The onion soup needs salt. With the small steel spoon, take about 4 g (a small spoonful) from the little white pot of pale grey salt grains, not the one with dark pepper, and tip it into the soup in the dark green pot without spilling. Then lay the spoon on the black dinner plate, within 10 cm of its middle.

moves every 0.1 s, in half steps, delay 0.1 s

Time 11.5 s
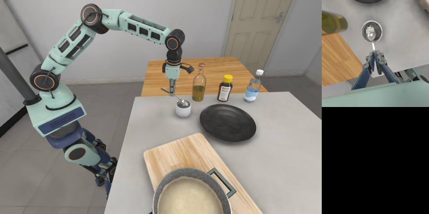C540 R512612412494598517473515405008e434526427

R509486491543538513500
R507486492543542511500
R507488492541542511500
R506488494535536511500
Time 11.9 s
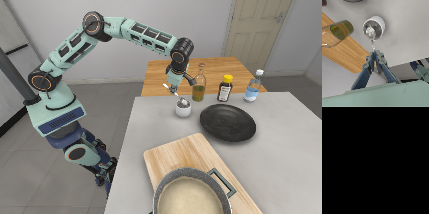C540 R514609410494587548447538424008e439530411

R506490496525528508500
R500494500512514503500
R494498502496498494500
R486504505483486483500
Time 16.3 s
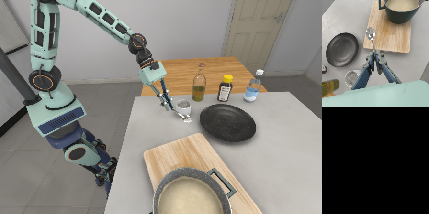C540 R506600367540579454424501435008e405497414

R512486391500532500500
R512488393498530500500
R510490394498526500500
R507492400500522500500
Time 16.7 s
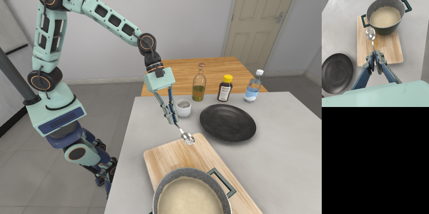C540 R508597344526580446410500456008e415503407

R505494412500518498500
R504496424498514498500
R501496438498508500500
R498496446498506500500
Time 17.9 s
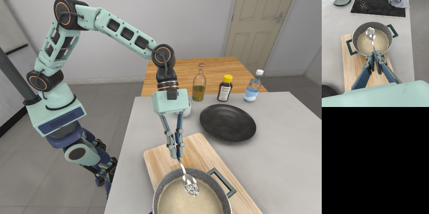C540 R508597311505576435407480469008e430517395

R491508485473490544500e544556525
R489506485473490544500e540556525
R489506485473488544500e535552521
R487504483475488544500e531552520
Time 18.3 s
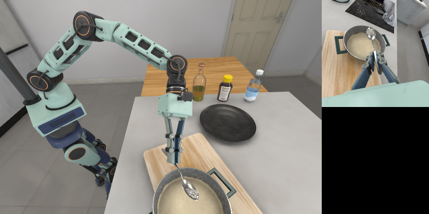C540 R506599307489561421422445469008e439528399

R487504485475488542500e529548520
R489504485473488544500
R489502485473488544500
R489500485475488544500
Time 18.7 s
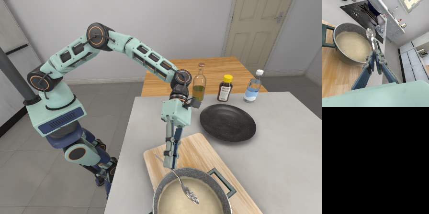C540 R503599304480539410448418476008e445539404

R487500487475490542500
R487498487473488544500
R489498487473488544500
R489496489475488544500
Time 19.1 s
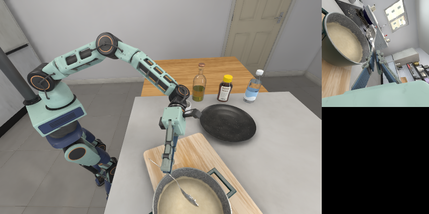C540 R501599301479514403480402491008e448548408

R489494489475488542500
R491494489475488542500
R491494489475490542500
R493494491477490538500
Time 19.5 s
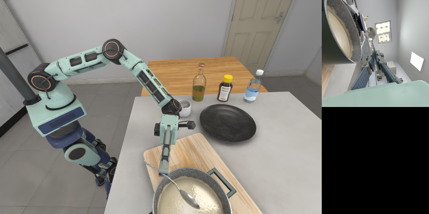C540 R498598299488489401513401509008e450556413

R494494494480492531500
R496494496484494525500
R496498496491496517500
R496498498493498512500
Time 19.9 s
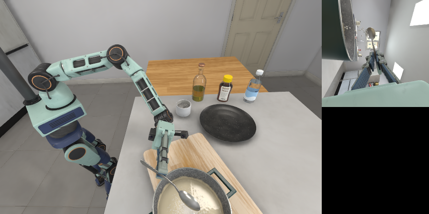C540 R497597297499473404536410525008e451563417

hold
R500500500
hold
hold
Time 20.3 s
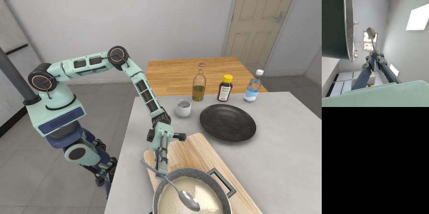C540 R497596297501470405540413528008e451564418

hold
hold
hold
hold
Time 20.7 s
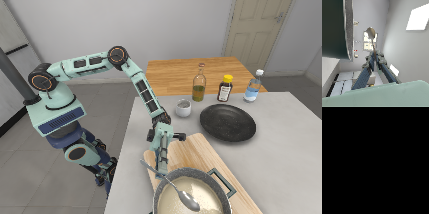C540 R497596297501470405540413528008e451564418

hold
hold
hold
hold
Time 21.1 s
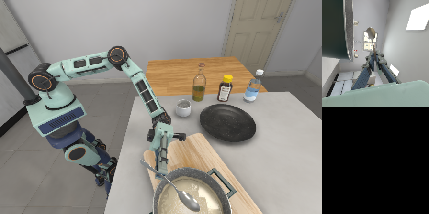C540 R497596297501470405540413528008e451564418

hold
hold
hold
hold
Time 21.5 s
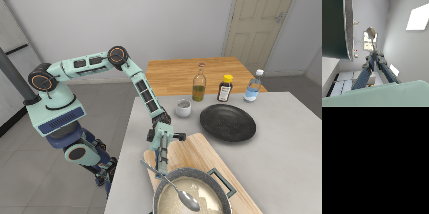C540 R497596297501470405540413528008e451564418

hold
R506498506506500498500
R513496517512500495500
R522494532523500488500
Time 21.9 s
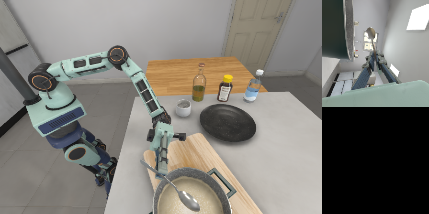C540 R497596297501471404540412527008e451563418

R533492547531500482500
R544488561542500477500
R551490570546500475500
R558492579548502474500
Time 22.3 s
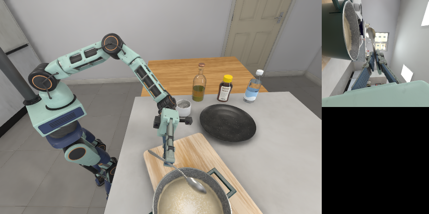C540 R504595307499494400528404506008e447549420

R560498583548502474500
R562500585548500474500
R564504589548500474500
R563508591548500476500
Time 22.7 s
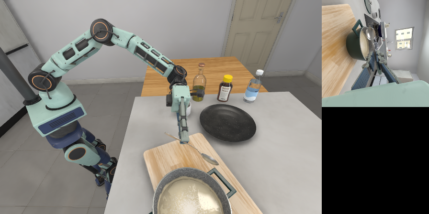C540 R517594325500530405509405470008e442535417

R565514591548500476500
R564518589546500475500
R564522589544500475500
R562528587542502477500
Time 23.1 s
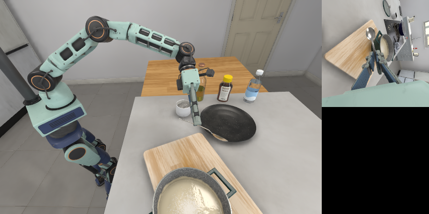C540 R531597344508560421492421439008e441532412

R562534585542502477500
R564542585544500477500
R562546581542500477500
R558554577540500477500
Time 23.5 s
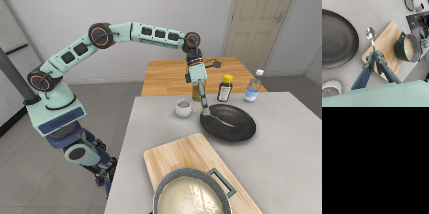C540 R545604364520580443480447418008e444537408

R559562575540500477500
R555572566538500479500
R552580558538502479500
R545582543531502482500
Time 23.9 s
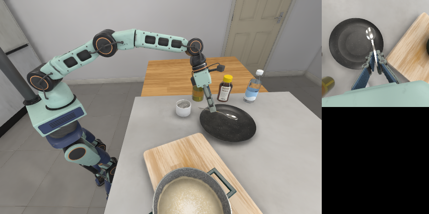C540 R557616380533589468473476407008e447544404

R534576529525500486500
R523564518517500489500
R514550507510500495500
R508540503
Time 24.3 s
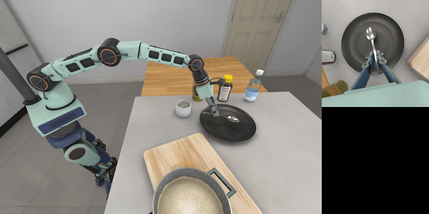C540 R565631388543589485471498404008e449551401

R506532500502500498500
R504522502
R502514500
hold
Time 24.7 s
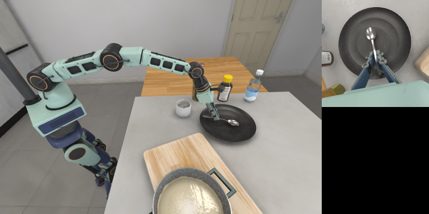C540 R567638388544589487471500404008e450556400

hold
R498500500
hold
hold
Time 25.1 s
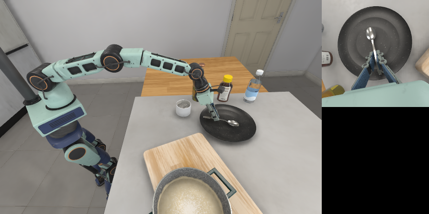C540 R567639388544589487471500404008e450557400

R500500500500500500540
R500500500500500500540
R500500500500500500540
R500500500500500500540
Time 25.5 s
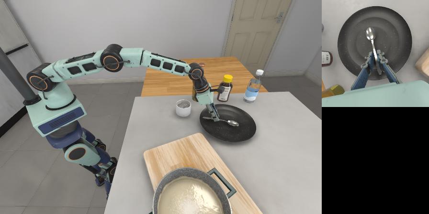C540 R567639388544589487471500404018e450556400

R500500500500500500529
hold
hold
hold
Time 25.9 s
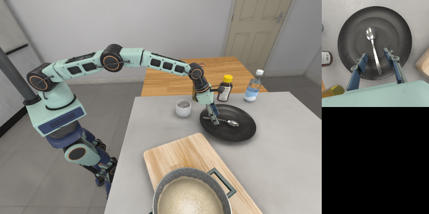C540 R567639388544589487471500404060e450556400

R500498500
R498490500
R496478502
R488456503
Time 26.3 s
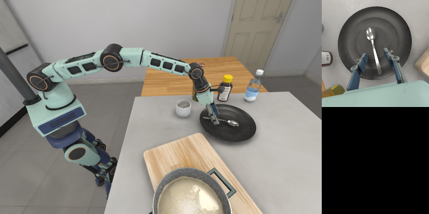C540 R567638388544589487471500404060e450556400

R476438502
R462422503
R450416504
R439418506500500502500
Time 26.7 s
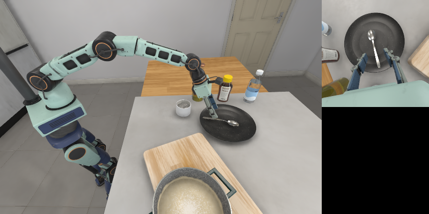C540 R562626389545588487471500404060e446541400

R434424503
R436436503
R444448504
R460466503
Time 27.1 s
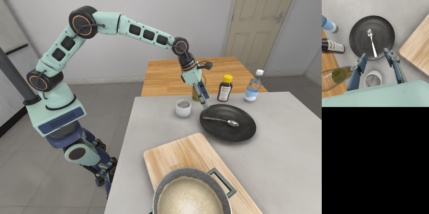C540 R548609390545588487471500404060e433520400

R476482500
R490494499
hold
hold
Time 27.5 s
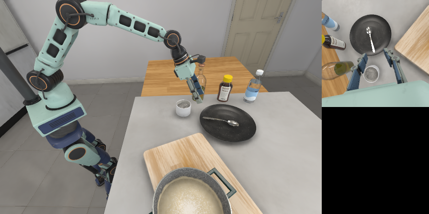C540 R542604390544589487471500404060e428514400

hold
hold
hold
hold
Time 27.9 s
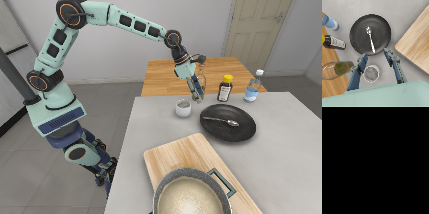C540 R542604390544589487471500404060e428514400

hold
hold
hold
hold
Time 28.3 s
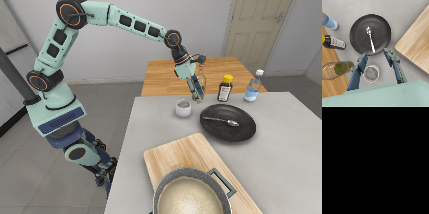C540 R542604390544589487471500404060e428514400

hold
hold
hold
hold
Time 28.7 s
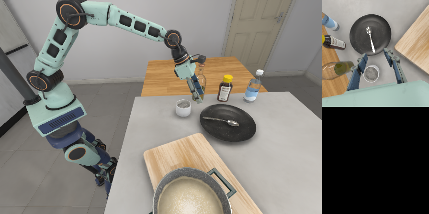C540 R542604390544589487471500404060e428514400

hold
hold
hold
hold
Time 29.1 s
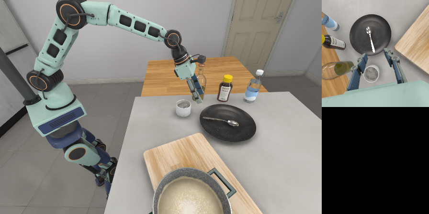C540 R542604390544589487471500404060e428514400

done
